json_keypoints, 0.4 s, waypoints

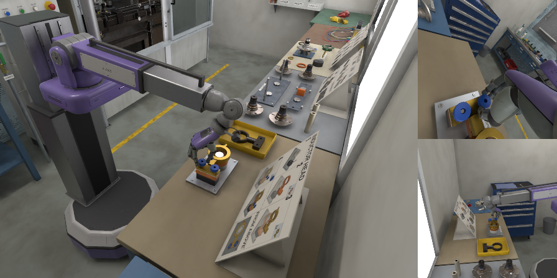R 674 -38 955, 3 0 -100, -76 -65 -2, 24, tips 14 27 122, 24 67 123, 6 66 122, -8 29 65, -17 31 57. Camera 1012 -617 1594, -37 69 -62, 86 51 4
{"arm": {"points": [670.8, -37.6, 1075.1, 691.4, -23.4, 955.7, 657.5, -52.1, 954.7], "thumb": [14.1, 26.7, 122.0], "index": [24.0, 66.7, 123.0], "middle": [5.5, 65.7, 122.5], "ring": [-7.6, 28.8, 65.3], "little": [-16.9, 31.1, 57.0]}}

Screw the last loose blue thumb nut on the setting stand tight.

{"arm": {"points": [673.5, -39.1, 1075.4, 685.8, -13.7, 955.7, 663.9, -62.2, 955.0], "thumb": [14.5, 22.0, 121.6], "index": [24.0, 72.2, 123.0], "middle": [5.5, 71.9, 122.5], "ring": [-7.7, 28.8, 66.3], "little": [-16.8, 30.6, 59.4]}}
